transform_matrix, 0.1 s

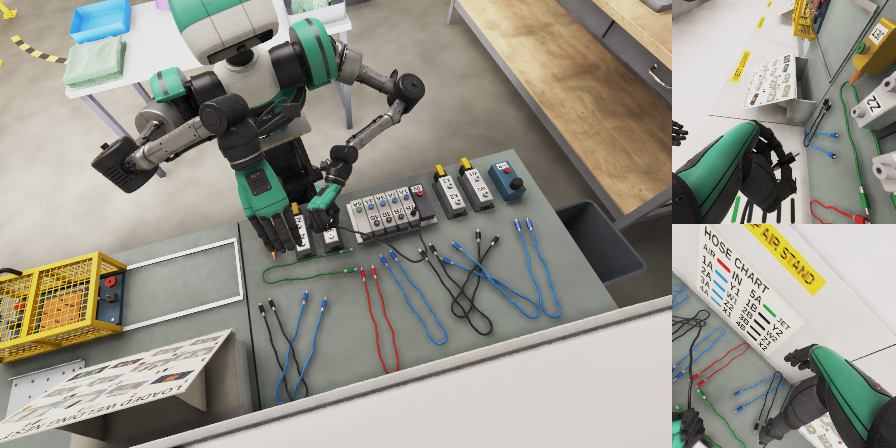R 549 -58 440, 0 0 -100, 100 0 0, 96, tips 15 -12 123, 21 106 124, 4 106 125, -13 107 122, -28 104 102. L 487 26 180, 71 -12 -69, -12 95 -28, 3, tips 19 -33 107, 19 -57 107, 7 -45 63, -10 -43 56, -22 -42 51. Base. Camera 883 -40 992, -45 11 -89, 41 91 -9
right matrix: -0.001 1.000 0.003 0.549 1.000 0.001 0.004 -0.058 0.004 0.003 -1.000 0.440; gripper: 0.096; thumb: 0.015 -0.012 0.123; index: 0.021 0.106 0.124; middle: 0.004 0.106 0.125; ring: -0.013 0.107 0.122; little: -0.028 0.104 0.102
left matrix: -0.690 -0.118 0.714 0.487 -0.285 0.951 -0.118 0.026 -0.665 -0.285 -0.690 0.180; gripper: 0.003; thumb: 0.019 -0.033 0.107; index: 0.019 -0.057 0.107; middle: 0.007 -0.045 0.063; ring: -0.010 -0.043 0.056; little: -0.022 -0.042 0.051
base: 0.000 0.000 0.000

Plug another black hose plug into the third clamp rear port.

left matrix: -0.641 -0.016 0.767 0.479 -0.190 0.972 -0.139 0.028 -0.743 -0.235 -0.626 0.173; gripper: 0.000; thumb: 0.019 -0.040 0.103; index: 0.020 -0.050 0.104; ring: -0.010 -0.044 0.055; little: -0.021 -0.042 0.051
